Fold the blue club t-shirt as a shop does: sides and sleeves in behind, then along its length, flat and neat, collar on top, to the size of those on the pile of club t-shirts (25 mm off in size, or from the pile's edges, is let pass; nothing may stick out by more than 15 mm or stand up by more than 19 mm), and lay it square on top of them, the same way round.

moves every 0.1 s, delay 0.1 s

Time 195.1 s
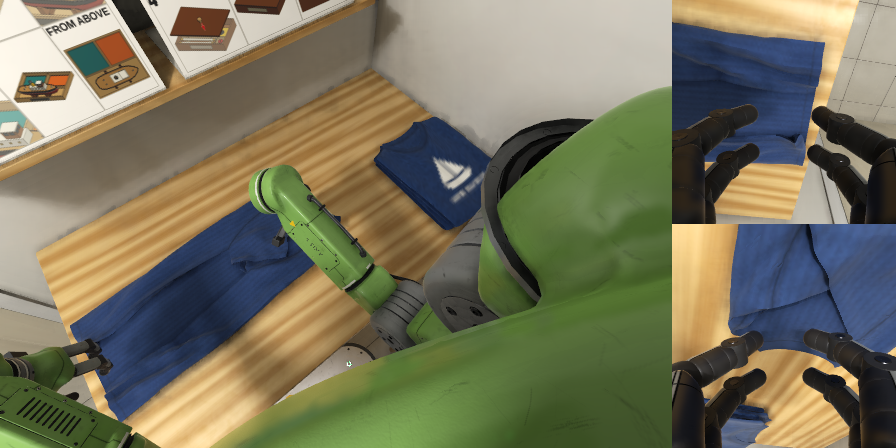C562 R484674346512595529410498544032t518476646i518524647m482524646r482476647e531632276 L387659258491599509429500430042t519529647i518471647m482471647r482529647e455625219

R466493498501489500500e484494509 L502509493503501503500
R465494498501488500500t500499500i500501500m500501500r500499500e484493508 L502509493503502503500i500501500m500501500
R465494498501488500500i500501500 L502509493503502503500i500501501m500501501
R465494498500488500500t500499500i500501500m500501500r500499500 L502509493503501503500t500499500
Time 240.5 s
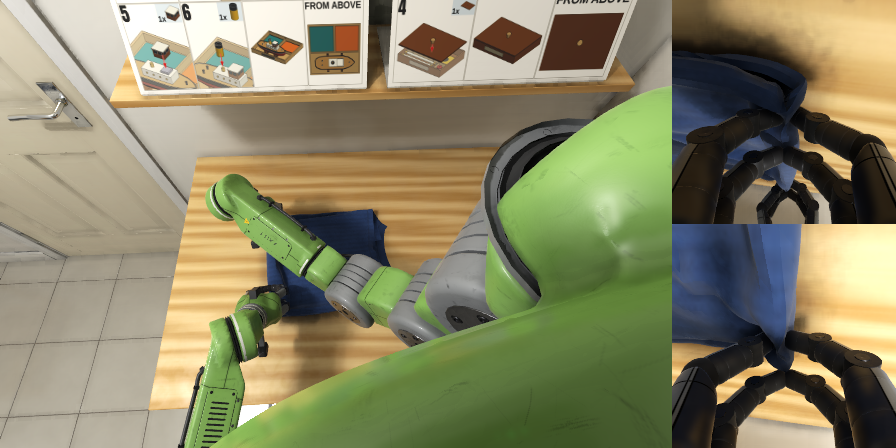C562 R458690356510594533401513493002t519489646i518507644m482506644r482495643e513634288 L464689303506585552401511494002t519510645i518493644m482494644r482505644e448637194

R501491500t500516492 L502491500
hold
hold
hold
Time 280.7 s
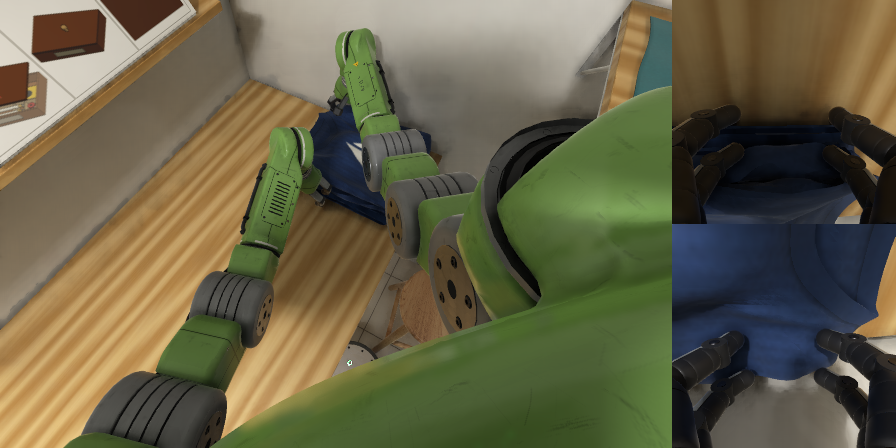C563 R515669431501596529412486546052t519463646i518531646m482531646r482468645e527608336 L483678369503596527412490546070t518543647i518457647m482457647r482543647e465617276

R498483495501500500500t500494500i500510501m500510501r500490501 L495498490
R499482493502500500500t500488500i500517501m500517501r500483501 L494498489
R499481491502500500500t500498501i500506501m500506501r500494501 L494497488
R498479489502500500500t500496500i500507500m500507500r500493500 L494497487
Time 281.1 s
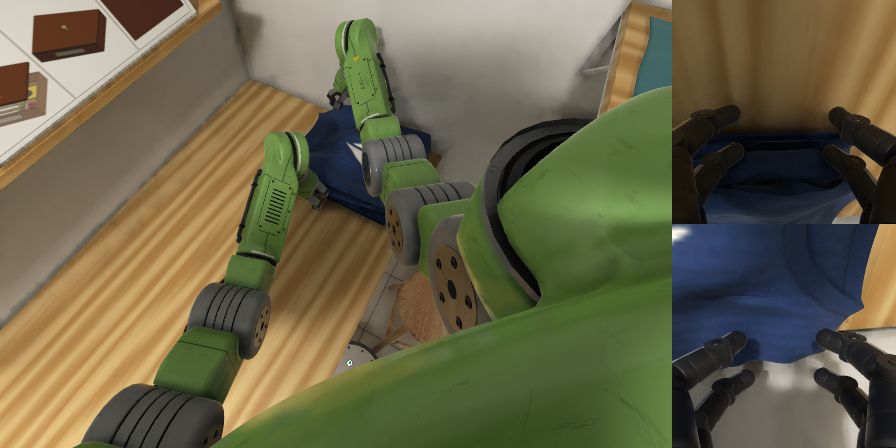C563 R515662430501595531412486546059t519461646i518536646m482536646r482464646e527609334 L481677366503596527412490546070t518543647i518457647m482457647r482543647e463620273

R498484490t500494500i500508500m500508500r500492500 L495497489
R499492495
hold
hold
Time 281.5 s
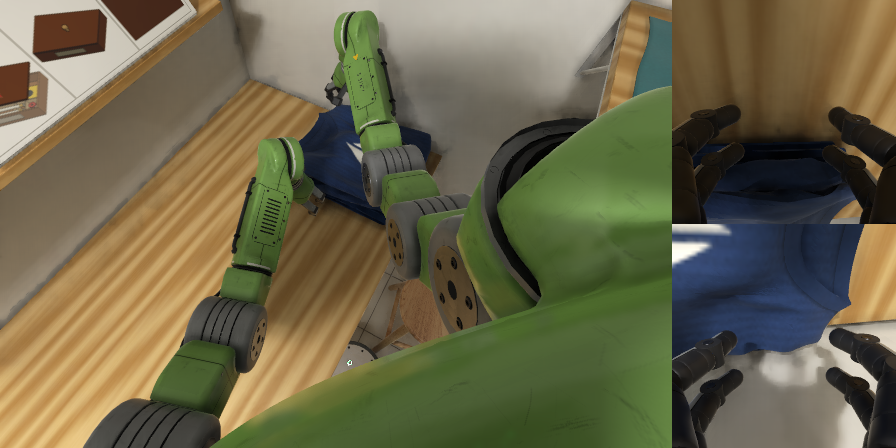C563 R514656427500594533412485545076t519454647i518546647m482546647r482454647e527612332 L479676362503596528412490546070t518543647i518457647m482457647r482543647e462622269

hold
hold
R499499483497499500500t500504500i500497500m500497500r500503500 L501500498502500500500
R498501469494499501500t500509500i500492500m500492500r500508500 L502500498503500499500
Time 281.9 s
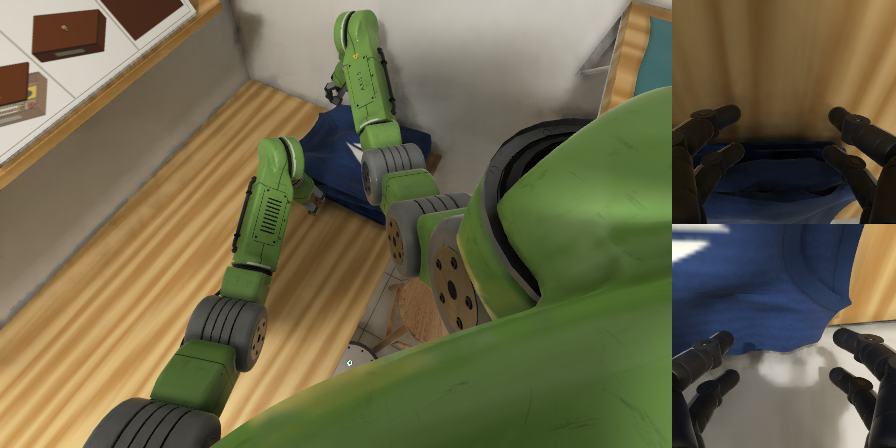C563 R514656427501595532412485546079t519453646i518548647m482547647r482452647e527611332 L479676362503596527412490546070t518543647i518457647m482457647r482543647e462622269

R498503467493500501500t500512500i500488500m500488500r500512500 L502500498
R498504471492500501500t500502500i500497500m500497500r500503500 L502500498502501499500
R498505476492500501500t500507499i500488499m500488499r500512499 L503501498503501498500
R499506480492500502500t500504500i500496500m500496500r500504500 L503501499503500498500
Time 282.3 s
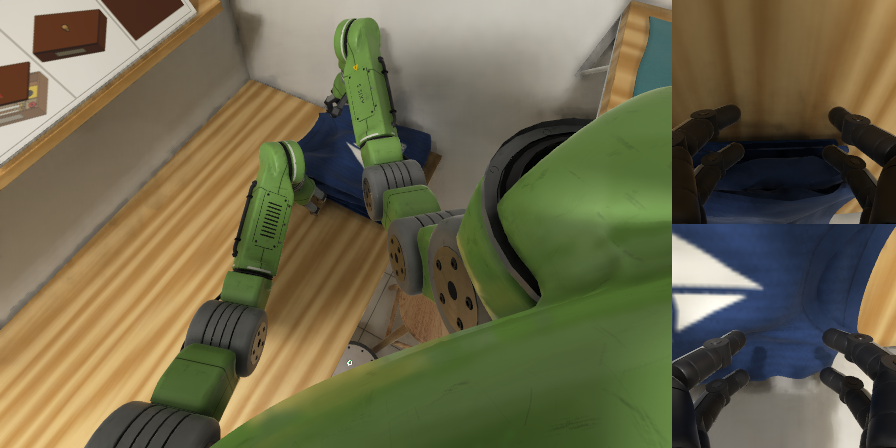C563 R514657416499597525412487546060t519462647i518539647m482539647r482461647e527616326 L480677363504595530412490546070t518543647i518457647m482457647r482543647e462624268

R499507485492500502500t500510500i500492500m500492500r500508500 L502500499503500499500
R499508490492500501500t500510500i500490500m500490500r500510500 L503500498503500499500
R499508494493499501500t500503499i500493499m500493499r500507499 L503500498503500498500
R499509496494499500500t500501500i500499500m500499500r500501500 L502500499
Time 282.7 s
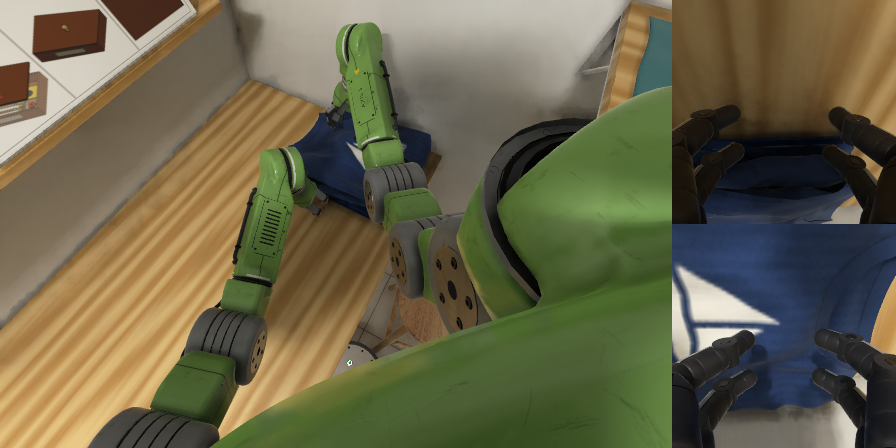C563 R513661408496599512412491548043t519471646i518530647m482530646r482470646e528616326 L482677362507594534412490546070t518543647i518457647m482457647r482543647e462625265

R499509497497500500500t500503500i500497500m500497500r500503500 L502501499502500499500
R499511498t500506500i500492499m500493499r500508499 L503501498503500498500
R500511499t500500501i500499500m500499500r500501500 L503501497503500498500
R499510499t500501500i500497500m500497500r500503500 L502500498503500499500
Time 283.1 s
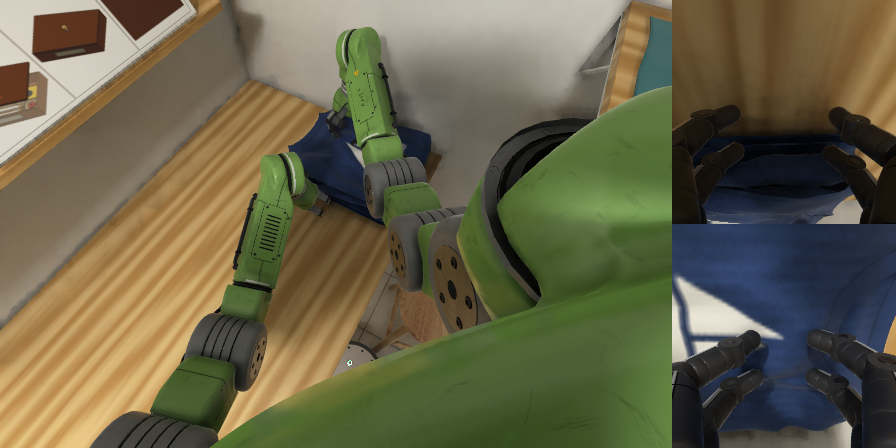C563 R513666407496600506412493547033t519476646i518524646m482525646r482475646e528615327 L483678362509592538411490545070t518543647i518457647m482457647r482543647e462627263

R500511498i500502501m500501501r500499501 L502500499503501499500
R500511498t500501500 L503500498502501498500
R500512498t500502500i500497500m500497500r500503500 L503501498502500498500
R500511499t500506499i500491498m500492498r500508498 L502501498503500499500
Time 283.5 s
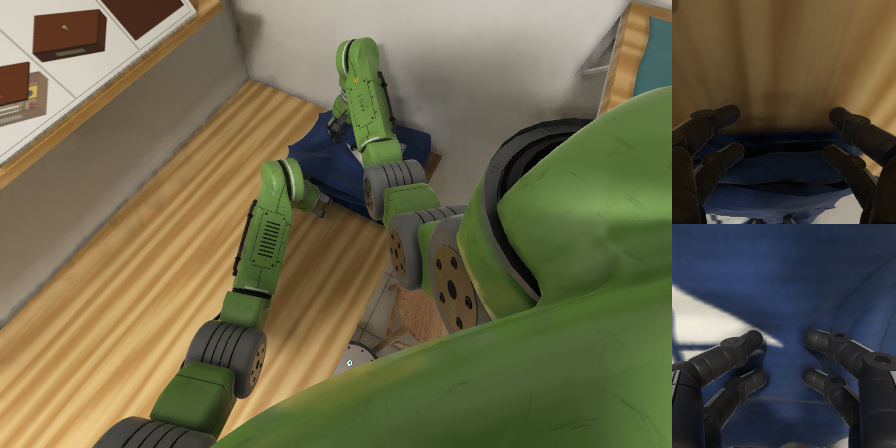C563 R512671407496600507412493547031t519476646i518524647m482524646r482477646e528616327 L485678362511591541412490546070t518543647i518457647m482457647r482543647e461628261

R500507498t500505499i500493498m500494498r500506498
Ri500496499m500497499r500503499
Rt500501500
R499502499i500501501m500501501r500499501
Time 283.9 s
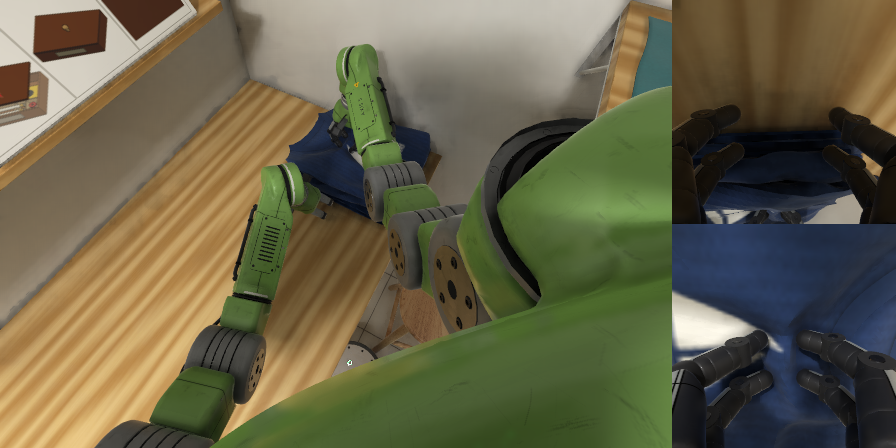C563 R513674408496600507412493547021t519480645i518518645m482518645r482482645e528617328 L485679362512589543412490546070t518543647i518457647m482457647r482543647e461629260

Rt500500501
Rt500500501i500501501m500501501r500498501
hold
Rr500499501 L500499501
L502499503
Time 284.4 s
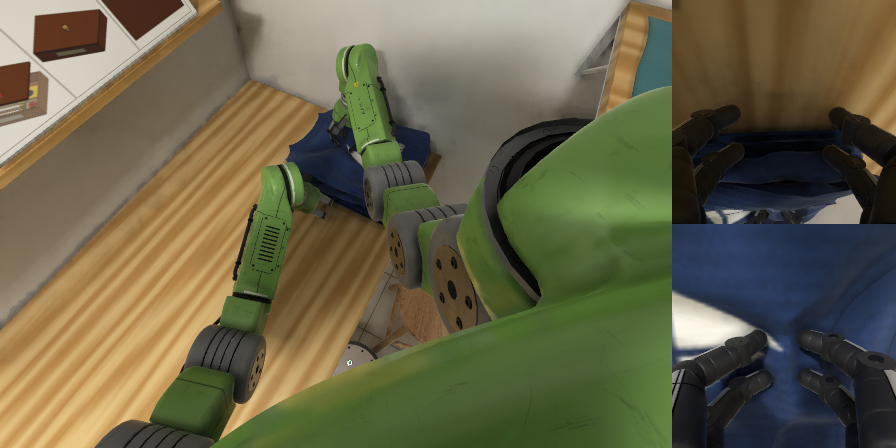C563 R512674408496600507412493547023t519480646i518518646m482519646r482481645e528617328 L485679362512589543412490546070t518543647i518457647m482457647r482543647e461629260

L503499504
L503499504
L502499505
L502499505
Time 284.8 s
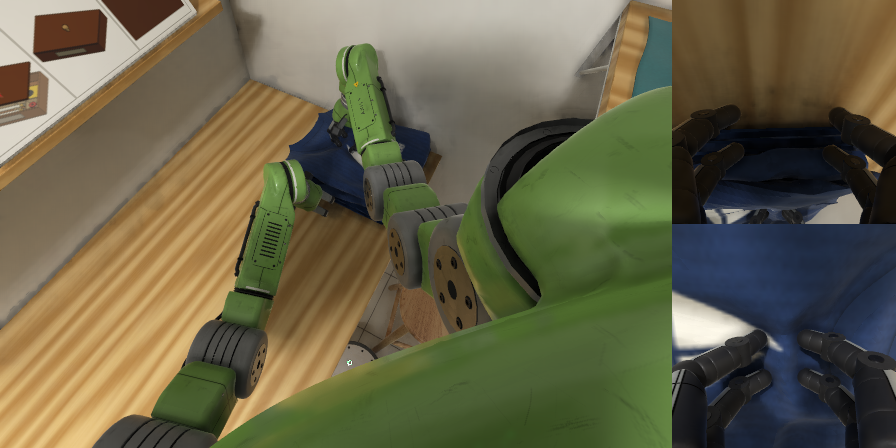C563 R512674408496600507412493547023t519479646i518518646m482519646r482481646e528617328 L486679364512589543412490546070t518543647i518457647m482457647r482543647e462628262

L502499505
L503499505
L503499505
L502500504
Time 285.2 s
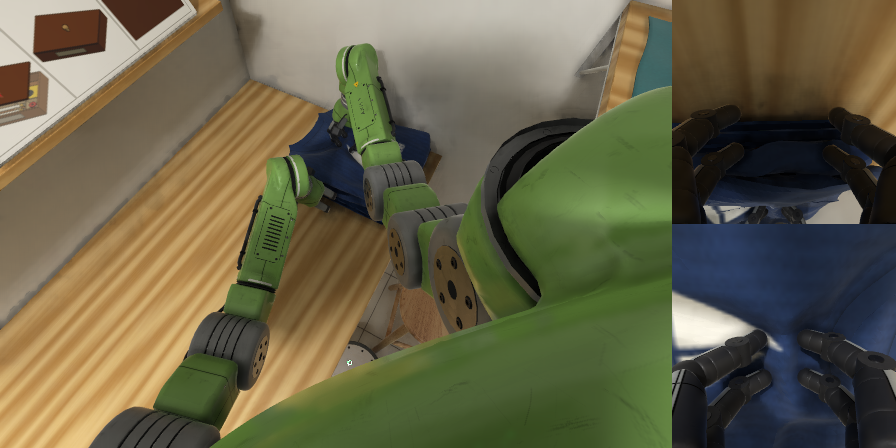C563 R512674408496600507412493547023t519479646i518518646m482519646r482481646e528617328 L488678367512589543412490546070t518543647i518457647m482457647r482543647e462627265

L502498505
L503498505
L502499503
L501499502m500499500
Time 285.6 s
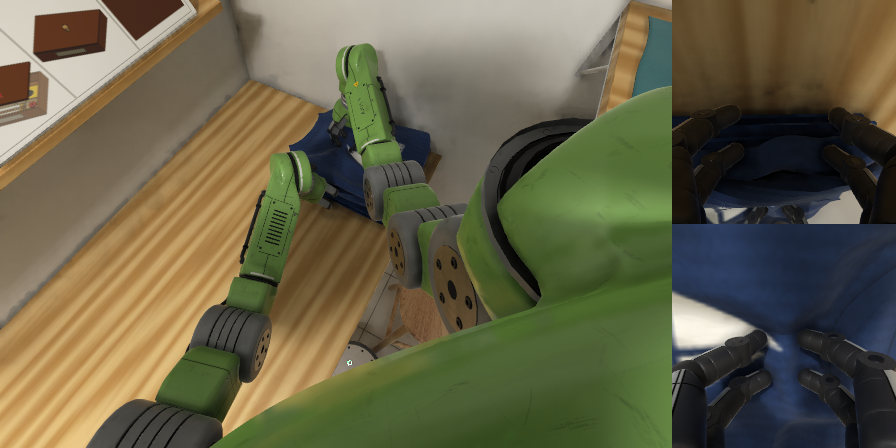C563 R512674408496600507412493547023t519479646i518519646m482519646r482481646e528617328 L489678369512590543412490546070t518543647i518457647m482458647r482543647e463625267

hold
hold
L497499495500499500500
L495497491499499500500
